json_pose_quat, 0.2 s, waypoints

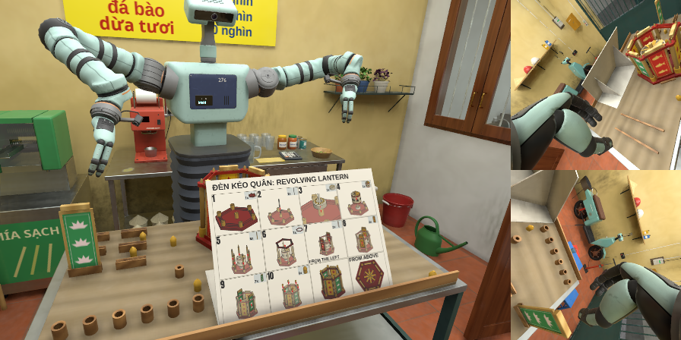R 510 -395 278, 6 -37 -93, 100 5 4, 33, tips 13 17 104, 18 62 105, 3 62 105. L 410 366 350, 0 0 -100, -87 50 0, 29, tips 12 -19 104, 17 -60 106, 3 -60 105. Base. Camera 1237 -321 510, -87 38 -33, 39 92 3
{"right": {"position": [0.510, -0.395, 0.278], "rotation": [0.152, 0.678, 0.709, -0.119], "gripper": 0.033, "thumb": [0.013, 0.017, 0.104], "index": [0.018, 0.062, 0.105], "middle": [0.003, 0.062, 0.105]}, "left": {"position": [0.410, 0.366, 0.350], "rotation": [0.001, -0.501, 0.866, -0.001], "gripper": 0.029, "thumb": [0.012, -0.019, 0.104], "index": [0.017, -0.060, 0.106], "middle": [0.003, -0.060, 0.105]}, "base": [0.000, 0.000, 0.000]}

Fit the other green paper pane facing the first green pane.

{"right": {"position": [0.508, -0.430, 0.271], "rotation": [0.149, 0.707, 0.680, -0.126]}, "left": {"rotation": [0.000, -0.501, 0.866, -0.001], "thumb": [0.012, -0.018, 0.104]}}
